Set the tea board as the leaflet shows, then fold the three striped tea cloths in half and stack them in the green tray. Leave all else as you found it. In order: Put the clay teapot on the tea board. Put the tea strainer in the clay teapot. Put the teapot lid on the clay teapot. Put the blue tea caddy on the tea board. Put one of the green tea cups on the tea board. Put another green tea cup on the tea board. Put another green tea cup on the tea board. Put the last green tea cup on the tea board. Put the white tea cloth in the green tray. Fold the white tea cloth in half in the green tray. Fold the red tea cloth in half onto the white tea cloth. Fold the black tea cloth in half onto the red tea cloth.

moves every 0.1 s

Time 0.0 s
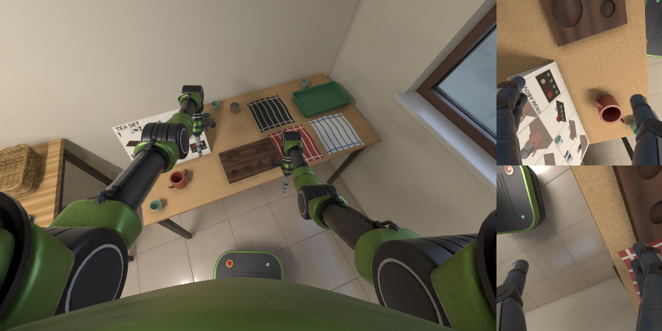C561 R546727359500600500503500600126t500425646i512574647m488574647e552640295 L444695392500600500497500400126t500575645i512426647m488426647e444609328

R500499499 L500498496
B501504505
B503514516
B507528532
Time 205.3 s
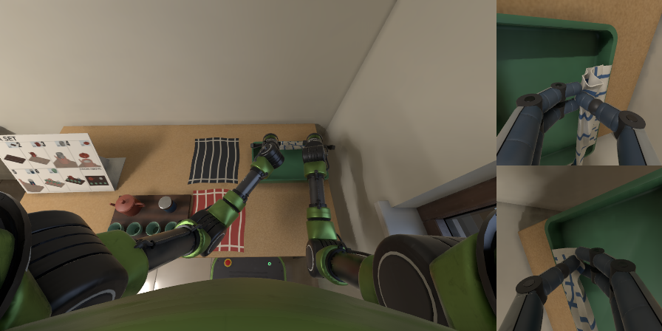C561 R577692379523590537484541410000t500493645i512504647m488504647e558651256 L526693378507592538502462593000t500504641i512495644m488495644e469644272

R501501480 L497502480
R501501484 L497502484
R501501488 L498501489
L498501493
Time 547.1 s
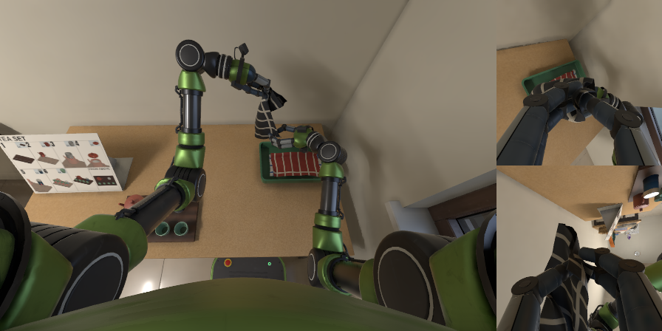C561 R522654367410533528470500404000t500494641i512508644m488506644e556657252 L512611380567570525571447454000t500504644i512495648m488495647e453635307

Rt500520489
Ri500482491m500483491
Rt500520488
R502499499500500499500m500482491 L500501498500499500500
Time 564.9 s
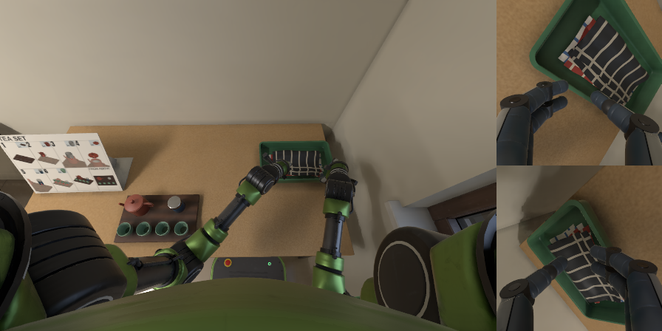C561 R585691347510588546456545422028t500477646i512522647m488522647e549656225 L533691346519590538579463549028t500523646i512478646m488478647e451657253

R499489489498501500500 L498490489499501502500
R499491491498501500500 L499491491499501502500
R499492492498501500500i500501500m500501500 L499492493t500501500m500499500
R500494494 L499494494500501501500
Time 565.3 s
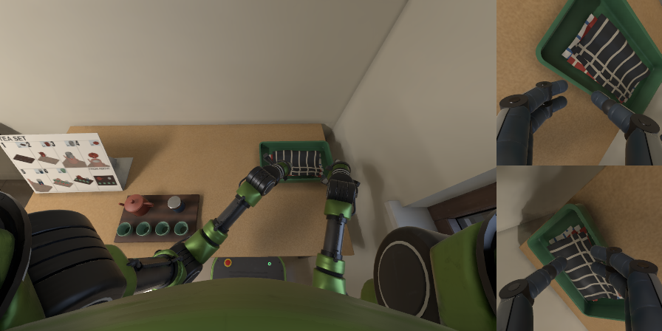C561 R585688345510589544455544422029t500476646i512522647m488522647e549655223 L533689344517591537580465549029t500524646i512478647m488477647e450657253

R500496495 L499496495500501501500
hold
L500498498
hold
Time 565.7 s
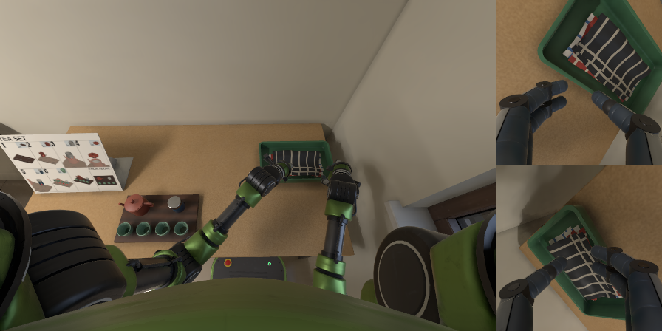C561 R585688344510589544455543422029t500476646i512523647m488523647e549655223 L533688343517591537581466548030t500524646i512478647m488477647e450657252

hold
hold
R499498497t500498500i500502500m500502500 L499498497t500501500i500498500m500499500
R499497495499501500500t500497500i500503500m500503500 L498497495t500504500i500495500m500496500
R498495492498501500500t500495500i500505500m500505500 L496495491499501500500t500504500i500495500m500495500
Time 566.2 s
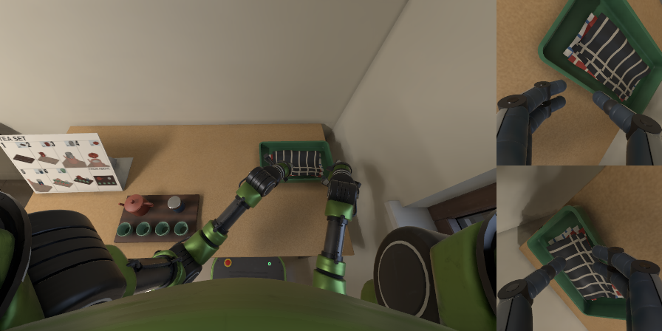C561 R585688343510590543455543422033t500474646i512525647m488525647e549655222 L533688342517591537581466548035t500526646i512475647m488475647e450657252

R498494490497501501500t500497500i500503500m500503500 L495494488
R497492487496501501500t500493499i500507499m500508499 L493492485498501500500t500507500i500493500m500493500
R497491484495502501500t500497499i500503499m500503499 L492490482498501501500t500504500i500496500m500497500
R496490482494502500500t500490500i500510500m500510500 L491488479497502501500t500511500i500489500m500490500
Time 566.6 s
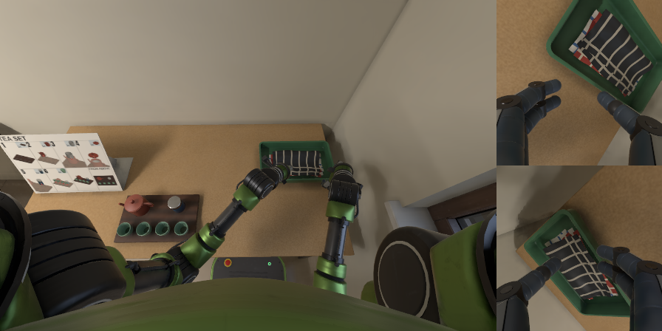C561 R584685339510592539453539421045t500468645i512530646m488530647e548655221 L531685338517592535582467548046t500532646i512469647m488469647e448658250

R495489480493502500500t500496500i500504500m500504500 L491486477497502501500t500503500i500497500m500497500
R495489479492502500500t500489500i500511500m500511500 L491486475497502500500t500510500i500490500m500490500
R496488478492502501500t500497500i500504500m500503500 L491486475497502500500t500503500i500497500m500496500
R496489479493502501500t500490500i500511500m500510500 L491487476497502501500t500511500i500489500m500489500
